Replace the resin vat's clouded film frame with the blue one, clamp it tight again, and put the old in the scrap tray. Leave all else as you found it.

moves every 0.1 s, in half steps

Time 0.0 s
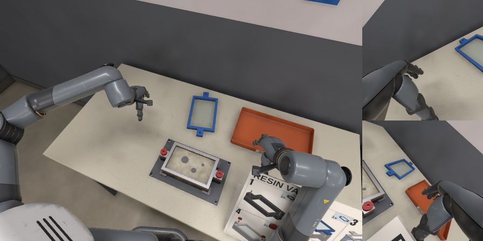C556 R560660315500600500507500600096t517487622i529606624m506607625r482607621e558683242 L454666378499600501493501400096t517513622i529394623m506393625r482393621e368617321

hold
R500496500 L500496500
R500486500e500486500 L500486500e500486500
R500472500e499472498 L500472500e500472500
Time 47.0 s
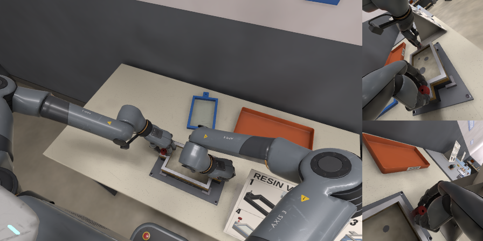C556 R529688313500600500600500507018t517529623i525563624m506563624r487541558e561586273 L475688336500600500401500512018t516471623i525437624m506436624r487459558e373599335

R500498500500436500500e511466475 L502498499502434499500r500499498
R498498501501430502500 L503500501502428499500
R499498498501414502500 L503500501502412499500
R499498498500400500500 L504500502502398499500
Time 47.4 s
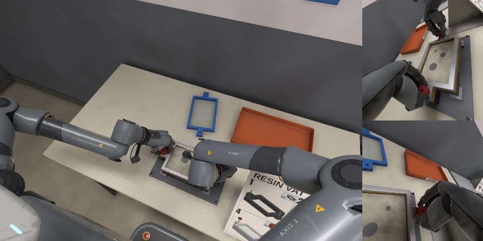C556 R529688313500600500581500559018t517529623i525563624m506563624r487542557e564579266 L476688336500600501409500458018t516471623i525437624m506436624r486458556e366615329

R499498498500408500500e518462446 L504500502502406499500
R499498498500428500500 L504500502502426499500
R499498498500462500500 L501500502501460502500t503478493r500499500
R498498501 L501500502501488502500
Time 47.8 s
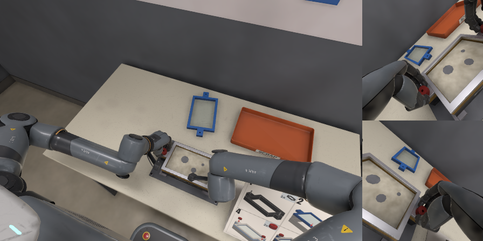C556 R529688312501600500540500592018t517529623i525563624m506563624r487542557e567573257 L476688336500600501444501417018t516472623i525438624m506437624r486458556e371628327

hold
hold
R500498500500502500500t501513497i499493498m500494498r500501500 L501498502t503484496i499507498m500507498
R500498500500504500500t500504499i500498499m500498499r500501500 L500498500500504500500t501495499i500502499m500502499
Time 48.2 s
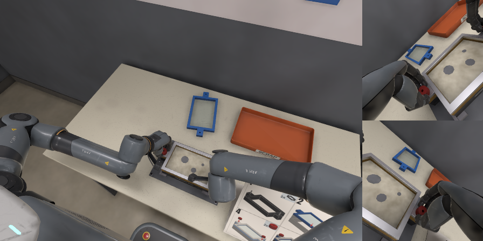C556 R529688312500600500540500592018t517529623i525563624m506563624r487542557e567573257 L476687336500600501444501417018t516472623i525438624m506437624r486457556e372628328

R500498500500508500500t500499500i500501500m500501500r500499500 L500498500500508500500t500501500i500499500m500499500
R500496500500518500500t500499500i500502500m500501500r500499500 L500496500500518500500t500501500i500499500
R501496502500554500500t500499500i500502500m500502500 L499498498501554502500t500501500i500498500m500498500
R501498502500592500500t500498500i500502500m500502500 L499500498501592502500t500502500i500498500m500498500e469424511
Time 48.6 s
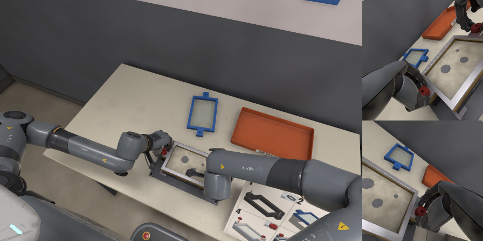C556 R529688313500600500558500581023t517526623i525565624m506565624r487542557e567575260 L476687336500600502428501430022t516474624i525436624m506435624r486457556e369624328

R498500501500602500500t501495500i501507500m500507500r500500502 L497500499498602501500t500506500i501493500m500494500r500501502
R499502503500596500500t501488500i501512500m500511500r500499505e472538557 L496500500497598499500t500511500i501488500m500488500r500502506
R502502499500586500500t500491500m500510500r500499505 L498500501497586499500t501509500i501489500r500503506
R501500497500572500500r500499506 L498498501499572498500r500502506
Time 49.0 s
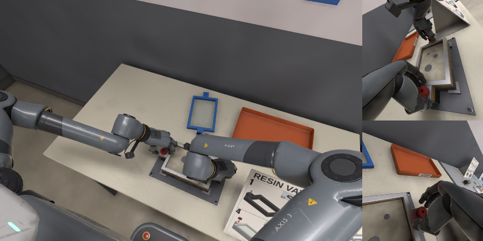C556 R529688314500600501597500524043t517517623i526576625m506575624r487541561e562583271 L475687336500600501400500494042t516483624i526425624m506424624r487459561e368606332

R501500497498562501500r500499505 L500498500499562498500r500501505
R502500499498558501500 L498498501498556501500
R502500499500560500500r500500502 L498500501499560503500e539488517
R503500501500566500500 L499500498499568503500e521540509
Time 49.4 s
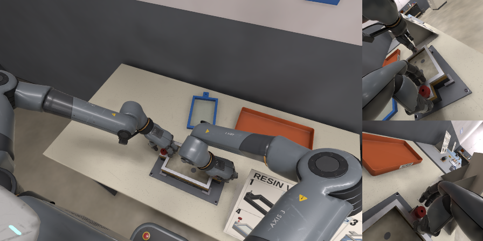C556 R529687313500600500597500478046t517515623i526578624m506578624r487540566e560588275 L475687336501600502408500538046t517485624i526422624m506422624r487460566e377595337

R502500499499572498500 L498500497498576501500r500500501
R502500499500580500500 L499498498498584501500
R502500499500598500500 L501498497498600501500
R503502498498610501500 L501500497498612501500t500499500
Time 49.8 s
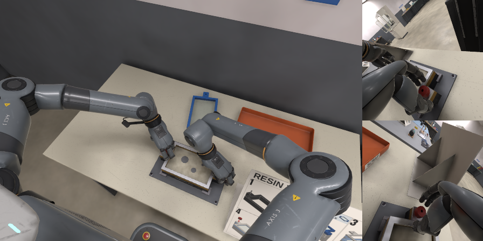C556 R530687313500600500565500424046t517515623i526578624m506578624r487540566e560596275 L474687336502600501448500586046t517485624i526422624m506422624r487460567e386605340

R503502498501614502500e515532482 L502500499499618503500e602522514
R503502498501614502500 L501500502499618503500
R501502497500616500500 L500500500499618503500e600498503
R501502497500606500500 L499502498499608503500e587486499
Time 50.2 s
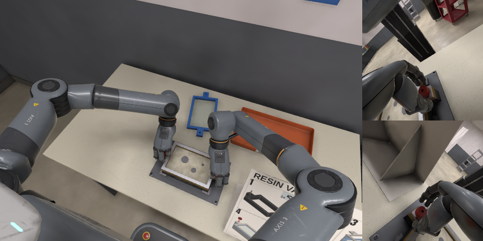C556 R530688313500600499485500401046t517515623i526578624m506578624r487540566e564602270 L474687337502600499532500595046t517484624i526422624m506422624r487460567e406608342

R501502497501588502500 L500500500501590502500
R499502498503560501500 L500500500501562502500
R497502499502528499500 L500500500501530502500
R498500501
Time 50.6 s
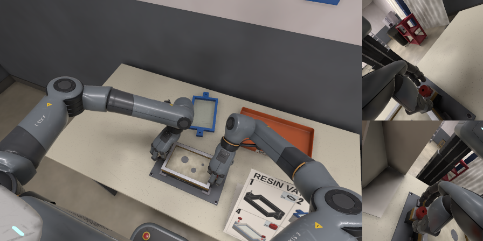C556 R531688312500600500441500419046t517515623i526578624m506578624r487540566e569605262 L475687337501600499572501569046t517484624i526422624m506422624r487460567e415607341

R498500501 L497500502
hold
Rt500505500i500495500m500495500 Lt500495500i500505500m500505500
R502500499501498502500t500511500i499490500m500490500 L502500499501498502500t500489500i499510500m500510500
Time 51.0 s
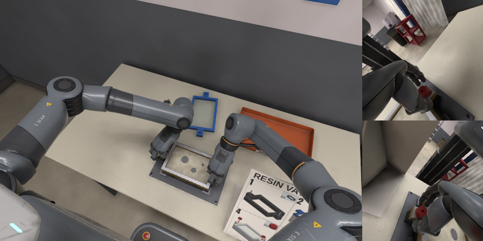C556 R530688312500600500441500419044t517516623i526577625m506577624r487540566e569605262 L474687337500600499572501569044t517484624i526423624m506423624r487460567e415607341

R500500500500494500500t500512500i499488500m500488500 L502500499500496500500t500488500i499511500m500512500
R500500500500492500500t500510500i499488500m500488500 L500500500500492500500t500489500i499511500m500512500
R500500500500470500500t500508500i500495500m500495500 L497500499500470500500t500498500i500501500m500501500
R500500500500428500500t500498500i500500499m500500499 L497500499500428500500t501492497i500503499m500503498r500499498e459500505
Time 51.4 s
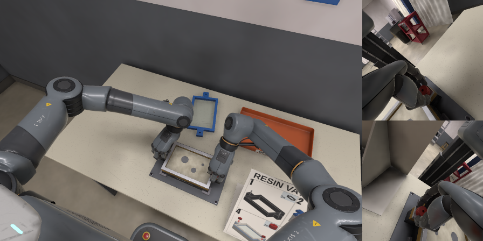C556 R531688312500600500451500413021t517527624i525564625m506564625r487540566e568604264 L475687337500600499564501577021t517473624i525435625m506435625r487460567e414607341

R498500501500396500500t501505498i500498499m500497498r500500499 L497500499500396500500t502483495i500507498m500507497r500500497
R497500502499386498500t501514496i499493498m500493497r500500497 L497500499499386498500t503478492i499510497m500510496r500500497e414496503
R498498501499386498500t501521493i499490497m500490496e471466542 L496498498499386498500t503480494i499510497r500500497
R498496501500384500500r500500497 L498498497499384498500t503479494i499512497m500510497r500500497
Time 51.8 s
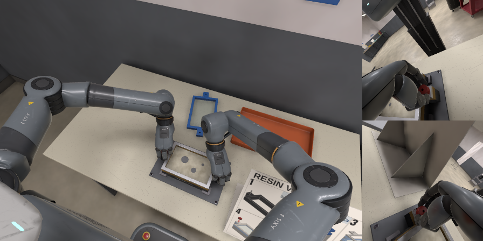C556 R531689313500600500529500404018t518529623i525563624m506564624r487540564e561600274 L474688337501600500489500599018t516470623i525435624m506436624r487460563e397606342

R497498499500386500500t500520494i499490497m500489496r500500497 L500498496500386500500r500500497e407478486
R497496499501392497500r500500497 L500500496500390500500t503479493r500500497
R497496499502400499500r500500497 L501500497501400497500r500500497e436456484
R497498499500418500500r500500497 L501500497501418497500
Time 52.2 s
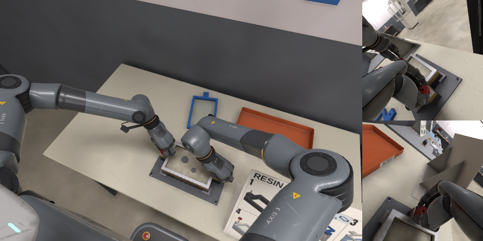C556 R530688314500600500590500456018t518529623i525562624m506564624r487540560e559592276 L475687336500600501420500560018t516470623i525435625m506436624r487460559e380599338

R499498498500436500500 L501500497499436498500m500509496r500499498e479462491
R499498498500442500500 L502500499499442498500
R499496498500444500500r500501498 L502500496499444498500e462522485
R499496498500440500500e503484489 L502500495500440500500r500499499e444570474
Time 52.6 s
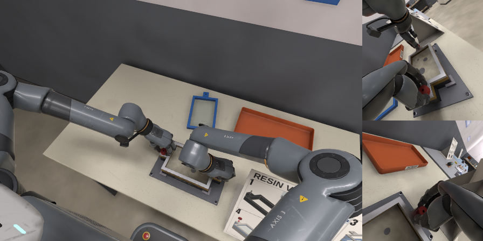C556 R529688313500600500600500501018t518529623i525562624m506564624r487541558e561587273 L475687336500600500402500518018t516471623i525436625m506437624r487459558e374596336

R497496499500436500500e510468481 L501500497502436499500
R499498498501434502500r500502499 L502500499503434498500
R499496498501422502500 L502500499502420499500
R499498498500404500500 L504500500502400499500
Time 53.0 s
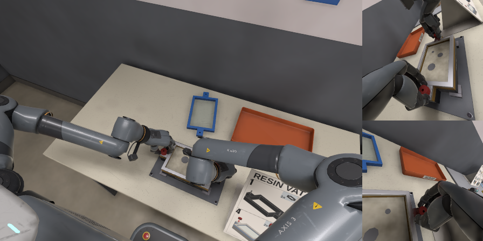C556 R529688313500600500586500551018t518529623i525562624m506564624r486543556e564580267 L475687336500600500406500466018t516470623i525436625m506436624r487458557e366613330

R499498498500402500500 L504500502502400499500
R501496497500418500500e517464444 L504500502502416499500e535568494
R501498497501446502500 L504500502502444499500
R500498500501476502500 L503500501503476501500
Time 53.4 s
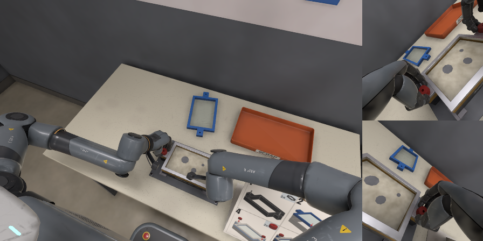C556 R528688312500600500542500591017t518529623i525562624m506564624r486543556e568574257 L476687336500600500442500418018t516471623i525436624m506437624r487458557e371628327

L503500501503494501500
Rt499516495i500493498m500490497
R502498499500502500500t499513496i500494498m500492497
hold
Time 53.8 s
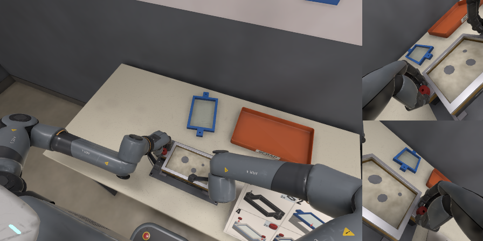C556 R528688312500600500539500592018t517529623i525562624m506564625r486543556e568573256 L476687336500600501444501417018t516471623i525436624m506437624r487458557e372629327

Rt499509498i500496499m500494498 Lt503484496i499507498m500506498r500499500
R500498500500502500500t500503500i500499500m500498500 L503500501500502500500t501495499i500502499m500502499r500499500
R500496500500504500500t500499500i500501500m500501500 L503498501500504500500t500501500i500499500m500499500r500501500
R500496500500508500500i500501500m500501500 L503498501501508502500t500501500i500498500m500498500r500501500
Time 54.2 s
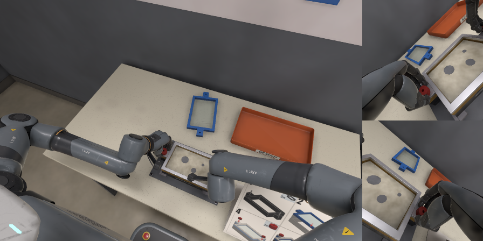C556 R528688312500600500542500591021t517527624i525563624m506566625r486543556e568573256 L476687336500600501443501418021t516473624i525435624m506436624r487458557e371629327

R501498502500520500500t500499499i500502499m500502499 L502498499501520502500t500501500i500498500m500498500
R503498501500558500500t500498500i500502500m500502500 L500500500500560500500t500501500i500497500m500497500
R503498501500594500500t500494500i501508500m500506500r500499502e477532561 L497500499500594500500t501505499i501494500m500494500r500500502e464420509
R498500501500602500500t500488500i501513501m500511500r500498506 L496500500500602500500t501512499i501489500m500488500r500501505
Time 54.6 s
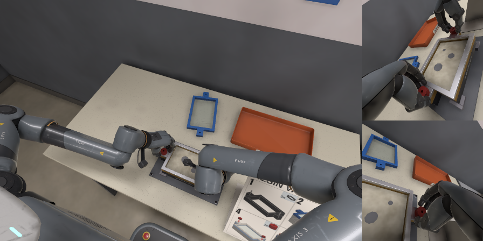C556 R529687313500600501580500560030t517523623i526569624m506570625r487542557e566577263 L476687335499600502410500456030t516477623i526430624m506431624r487458558e367619328

R498502504498598501500t500491500r500497506 L495500503497598499500t501510500r500502506
R501502502498584501500r500498506 L498498501497584499500r500501506
R502502499500570500500r500500505 L501496502499570498500t500501500i500498500r500500505
R501500497500560500500i500501500 L501498502500562500500
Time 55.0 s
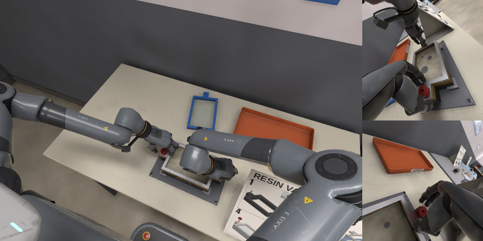C556 R529688314500600500600500504046t517515623i526577625m506578625r487540565e561585272 L475687336501600501401501514046t517485623i526423624m506422624r487460565e370602334

R501500497499558498500 L499498503500560500500r500500502
R502500499500564500500r500500501 L498500501498564501500e536502514
R500500500500570500500 L499500498498572501500e523550508
R503500501498574501500 L500498496498578501500
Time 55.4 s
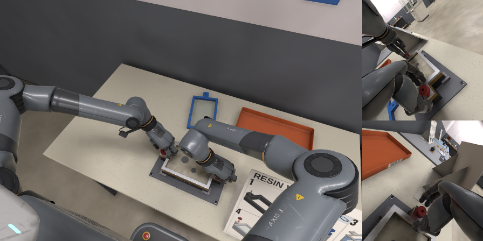C556 R529687313500600500589500455046t517515623i526578625m506578625r487540566e560591275 L475687336501600501420501559046t517484623i526423624m506422624r487460567e378601337

R502502499498588501500 L499498498498590501500
R502502496500604500500 L501500497498606501500
R503502498500610500500 L502500499499614503500
R503500498501612502500e517528477 L502498499501616502500e599516513
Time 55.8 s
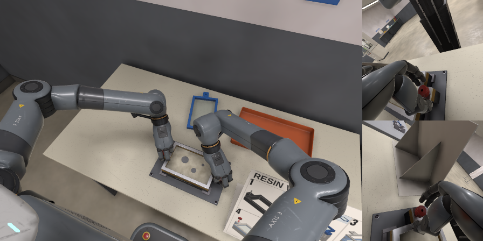C556 R530688313500600500532499405046t517515623i526578625m506578625r487540566e561599274 L474687337502600500485500599046t517484623i526423624m506422624r487460567e392609341

R502500496501614502500 L500498500499616503500
R500500496500616500500 L499500498499618503500e598492502
R501502497500600500500 L500500500501604502500
R502502499503580501500 L501500502501584502500e560490496
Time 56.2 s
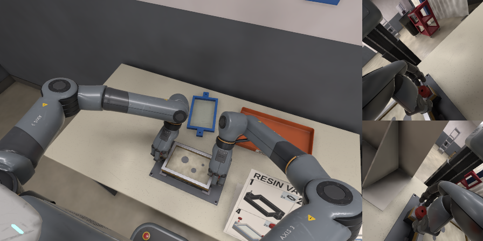C556 R531688312500600499454499411046t517515623i526578625m506578625r487540566e566604266 L475687337501600499560500580046t517484623i526423624m506422624r487460567e411608342

R500502500503550501500 L500500500501552502500
R498500501500520500500 L499500498501522502500
L496500500
hold
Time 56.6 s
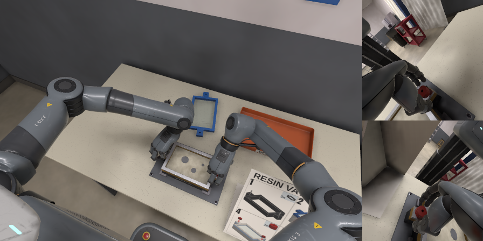C556 R530688312500600499441500419046t517515623i526578625m506578625r487540566e569605262 L474687338500600499573501569046t517484623i526423624m506422624r487460567e415607341

hold
hold
R501500497
L501500497
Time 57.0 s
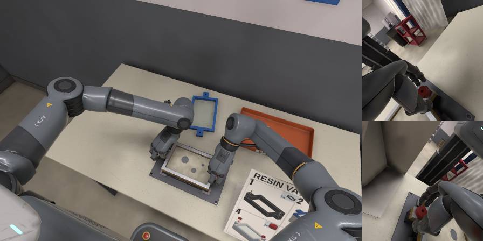C556 R530688312500600500441500419046t517515623i526578625m506578625r487540566e569605262 L474687337500600499572501569046t517484623i526423624m506422624r487460567e415607341

hold
hold
hold
R500500500500498500500t500504500i500496500m500496500 L502500499500498500500t500496500i500504500m500503500
R500500500500496500500t500510500i499490500m500490500 L502498499500496500500t500491500i499509500m500509500
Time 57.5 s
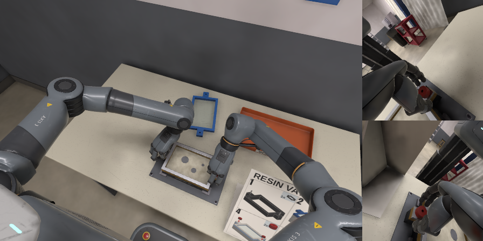C556 R530688312500600500442500419045t517516623i526577625m506577625r487540566e569605262 L475688337500600499572501569044t517484623i526423624m506422624r487460567e415607341

R500500500500494500500t500512500i499488500m500488500 L500500500500494500500t500488500i499512500m500511500
R500500500500484500500t500511500i499488500m500488500 L497500499500484500500t500490500i499512500m500511500
R500500500500446500500t500509500i499494500m500494500 L497500499500446500500t500491500i500505500m500509500
R499498503500406500500t500499501i500496500m500496500 L497500499500406500500t500503500i500504500m500504500e438500505
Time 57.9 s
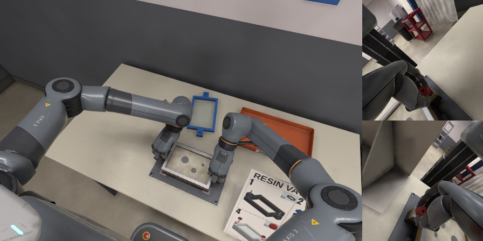C556 R531688312500600500459500409021t517527624i525564625m506565625r487540566e567605265 L475687337500600499557501582021t516473624i525436625m506435624r487460567e412608341

R499498503500390500500t501506498i500496498m500496498r500500499 L497500499499388498500t501501500i500501500m500499501
R498500504502386499500t501514495i499492497m500492496r500500497e471470542 L497500499499384498500t502492498i500505499m500502499r500500499e410492500
R499498503502384499500t502522492i499488496m500489495 L501500497499384498500t502482495i499509497m500507497r500500497
R499498503499384498500t501520493r500500497 L503500498500384500500t502477493i499512496m500511495e404480488
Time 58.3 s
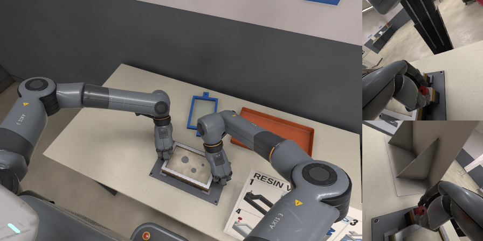C556 R530688313499600500542501409019t518529623i525564625m506564624r487540564e561599274 L474688336500600500475500597019t517472623i525438625m506435624r487460565e394607341

R499498503499390498500t501521493i499487496m500488495r500500497 L503498498500388500500t502479493r500500497
R498498501500394500500 L502498499501394497500t502479493i499512496m500511496r500500497e423460482
R498498501500410500500r500500497 L503498501501410497500r500500497e448454486
R498498501500428500500 L503500501501428497500r500500497
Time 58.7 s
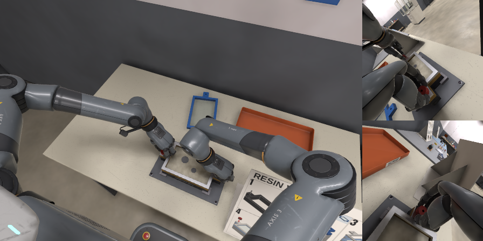C556 R530688313500600499593500464018t517529623i525563625m506564624r487541561e560591275 L475688335500600501415500552018t516471623i525438624m506436624r487460561e379599338

R498498501500438500500r500501497 L501500502501438497500r500500497
R498498501500442500500 L501498502499442498500
R498498501500440500500 L502500499500440500500r500499498
R498498501501434502500r500501498 L502500499500434500500
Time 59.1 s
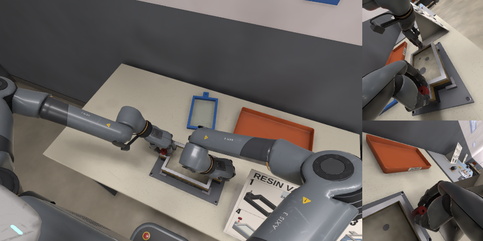C556 R529688313500600499599500510018t517529623i525563624m506564624r487541558e561586272 L475688335500600501400500509018t516472623i525439624m506436624r487459558e372600335

R497498499501434502500e511466475 L501498502500432500500
R499498498500424500500 L501500502502420499500r500499499
R499498498500404500500 L501500502502402499500
R499498498500400500500 L501500502502398499500
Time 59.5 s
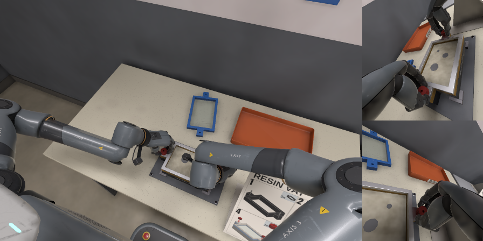C556 R529688313500600499576500565018t517529623i525562624m506564624r486542556e565578264 L476687335500600500413500451018t516471623i525438624m506436624r487458557e367617329

R499498498500414500500 L501500502502410499500
R499498498501442502500 L501500502503438501500
R501498497501474502500 L501500502501474502500
Re498492497
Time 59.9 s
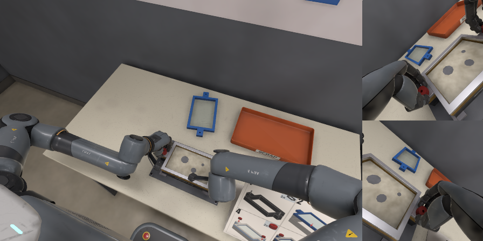C556 R528688313500600500539500592018t517529623i525562624m506564624r486542556e569574255 L477687336500600501444501417018t516472623i525439624m506436624r487458557e372629327

Rt501519494i499490497m500489496r500501500
Rt501521493i499489496m500488495 Lt504479493r500499499
Rt500514496i499492498m500491497
hold
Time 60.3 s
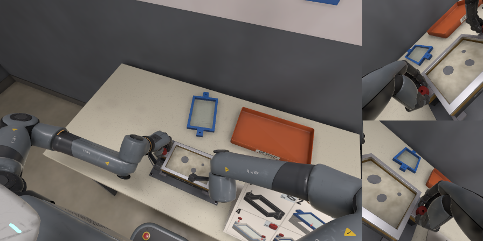C556 R528688312500600500539500592018t517529623i525563625m506564625r486543556e568573256 L476687336500600501444501417018t516472623i525439624m506436624r486457556e372629327

Rt501516495i499491497m500490496
Rt500514496i499492497m500491496 L498500501
hold
Rt500515495 L498500501
Rt501518494i499490497m500490496
Rt501520494i499489497m500489496
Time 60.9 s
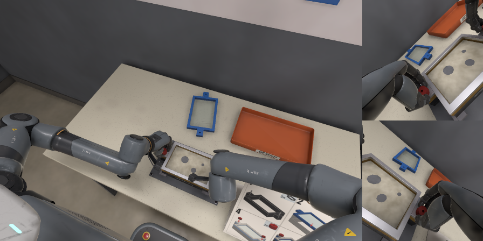C556 R528688312500600500540500592018t517529623i525563624m506564625r486543556e568573256 L476687336500600501444501417018t517472623i525439624m506436624r486457556e372629327

Rt501516496i499491498m500491497 Lt503483495i499508497m500508497
R500498500500502500500t500505499i500497499m500497499 Lt501494499i500503499m500503499
R500498500500504500500t500499500i500501500m500501500 L498498501500502500500t500501500i500499500m500499500
R500498500500506500500t500499500i500502500 L498498501500506500500t500501500i500499500m500499500
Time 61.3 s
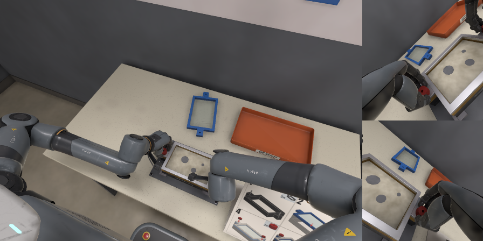C556 R529688313500600500542500591021t517527623i525564625m506565625r486543556e568573256 L476687336500600501443501418021t517474623i525437625m506435625r486457556e372628327

R500498500500516500500t500498500i500502500m500502500 L498498501500516500500t500501500i500498500m500498500
R500498500500554500500t500498500i500502500m500502500 L500500500500556500500t499502500i500498500m500498500e473452506
R501500502500592500500t500495500i501506500m500507500r500499502 L499500498500594500500t499505500i501493500m500494500r500501502
R499502503499602498500t500489500i501512500m500511500r500499505 L496500500500602500500t499512500i501488500m500489500r500501505
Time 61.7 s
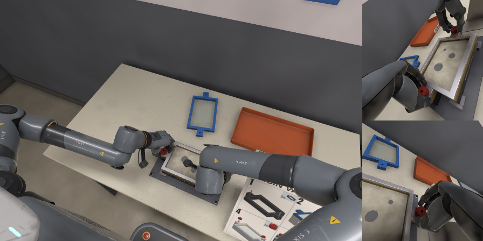C556 R529688313500600500579500561030t517523623i526569625m506570625r486543557e566578262 L476687336499600502411500454029t516477623i525432625m506431625r486458557e367619329

R497502502499598498500t500491500m500510500r500499505 L494500501497598499500t500510500i501488500m500490500r500501505
R500500500500586500500r500499505e476532546 L498498501497586499500t500506500r500501505
R503500498500572500500r500499505 L503496501499572498500t500501500r500501505
R503500498500560500500r500499504 L502496499499560498500m500499500r500501505
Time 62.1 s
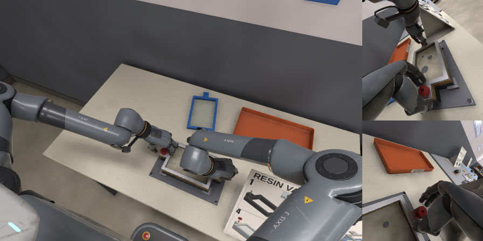C556 R529688313500600500600500506046t517516623i526578625m506578625r487541564e561585272 L475688336501600501401501512046t516485623i526422625m506423625r487459564e370602334

R501500497498558501500r500499503 L500498500498558501500
R500500500500560500500 L499500503501562502500e539490517
R501502502500568500500 L500500500498570501500e524538510
R501500502500574500500 L500500496496576500500
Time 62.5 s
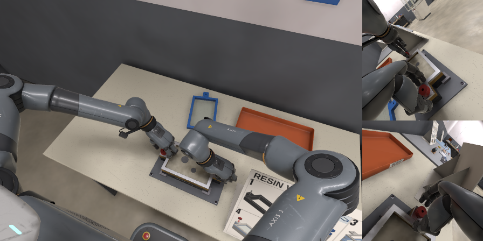C556 R530688313500600500591500457046t517515623i526578625m506578625r487540566e560591275 L475687336501600501418500557046t516485623i526422625m506422625r487459566e378599337

R500500500500584500500 L499498498498586501500
R501500497500600500500 L501498497500602500500
R502500496501610502500 L502500496498612501500
R503502498501614502500 L502500499499618503500
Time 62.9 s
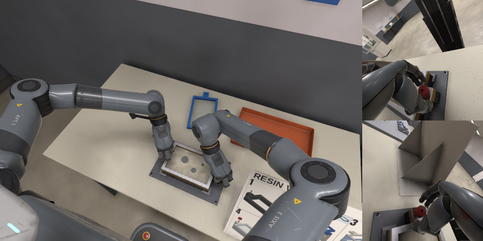C556 R530688313500600500536500407046t517515623i526578625m506578625r487540566e561599274 L474687337502600500480501598046t516485623i526422625m506422625r487459566e391607341

R503502498501614502500 L500498500499618503500e601510507
R501500497500616500500 L500498500501618502500e603494504
R500500496500604500500 L500500500501606502500e584488498
R501500497501586502500 L500500500501588502500
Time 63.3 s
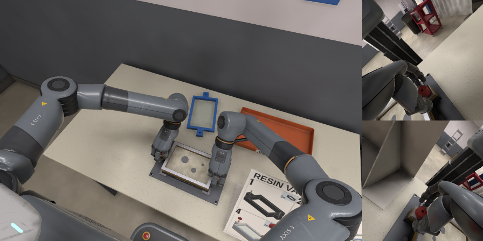C556 R530688312501600499457500410046t517515623i526578625m506578625r487540566e566605266 L475687337501600498558501582046t516485623i526422625m506422625r487459566e411607342

R501500497501558502500 L500500500501560502500
L500500500501528502500
hold
hold
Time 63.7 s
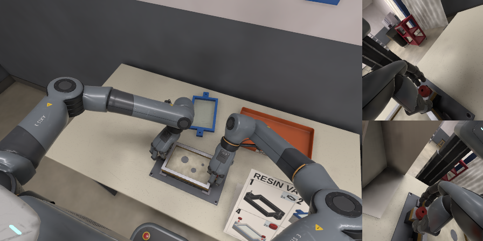C556 R530688312500600500442500419046t517515623i526578625m506578625r487540566e569606262 L475687338500600499573501569046t516485623i526422625m506422625r487459566e415607341

R498500501500500500500 L497500499
R502500499
R502500499
L502500499
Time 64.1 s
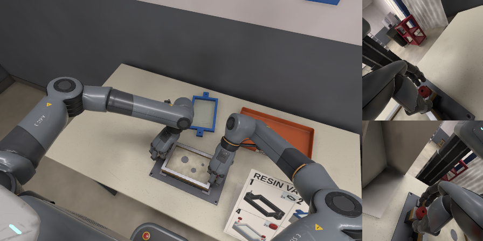C556 R531688312500600500441500419046t517515623i526578625m506578625r487540566e569606262 L474687337500600499572501569046t516485623i526422625m506422625r487459566e415607341

Rt500503500i500497499m500496499 Lt500497500i500503500m500503500
R500500500500498500500t500509500i499491499m500491499 L500500500500498500500t500491500i499508500m500508500
R500500500500496500500t500512500i499488500m500487500 L500500500500496500500t500488500i499512500m500512500
R500500500502494499500t500511500i499489500m500488500 L500498500500494500500t500489500i499512500m500512500
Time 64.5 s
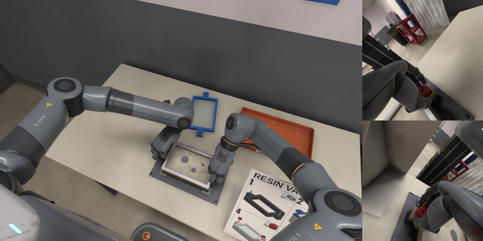C556 R531688312500600500443500418027t517524623i525568625m506568625r487540566e569606262 L475687337500600499571501570027t516475623i525431625m506432625r487459566e415607341

R500500500502484499500t500510500i499494500m500495500 L499498498500484500500t500490500i500505500m500505500
R500500500500446500500t500499500i500495500m500496500e482488533 L499500498500446500500t500497500i500505500m500502500e472496504
R498500501500406500500t501504498i500498499m500496498 L499502498500406500500t501497499i500502500m500503499
R498498504499388498500t501512496i500495498m500493497r500500497 L497502499500388500500t502489496i499507498m500507497r500500498e420498504
